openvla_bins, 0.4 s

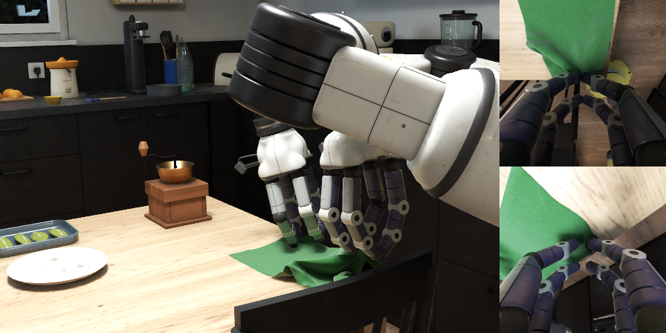R 127 147 1421, 29 95 15, 21 -21 95, 19, tips 29 -21 235, 29 24 235, -29 19 235, -29 -19 235. L 223 145 1186, 9 99 9, 85 -13 51, 0, tips 30 10 236, 29 -14 235, -29 -10 236, -29 10 236. Camera 1232, -2 -98 -21

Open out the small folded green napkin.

127 129 124 128 128 128 5 128 133 128 128 123 128 128 122 128 128 133 128 128 128 128 128 128 128 0 128 128 128 128 128 128 128 128 128 128 128 128
